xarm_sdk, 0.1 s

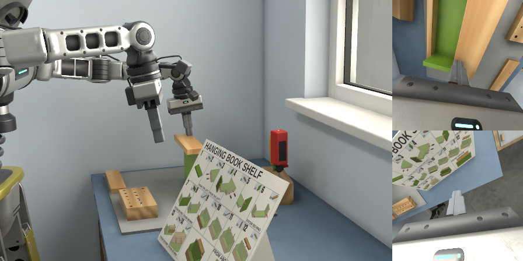R 481 -330 350, 18 0 -98, 0 -100 0, 0. L 540 363 200, 12 1 -99, -97 -21 -12, 0. Base. Camera 550 -1457 613, 1 98 -22, 100 -1 -3
right.set_servo_cartesian([480.6, -329.8, 350.1, 179.8, -10.1, -0.1])
right.set_gripper_position(0)
left.set_servo_cartesian([540.2, 362.8, 200.4, -173.0, -0.7, -78.1])
left.set_gripper_position(0)
base.move(0.0, 0.0, 0.0)

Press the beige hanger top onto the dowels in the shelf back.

right.set_servo_cartesian([481.3, -329.5, 349.5, 179.8, -10.1, -0.1])
left.set_servo_cartesian([544.7, 344.0, 213.0, -173.1, -1.0, -78.2])
base.move(0.0, 0.1, 0.0)
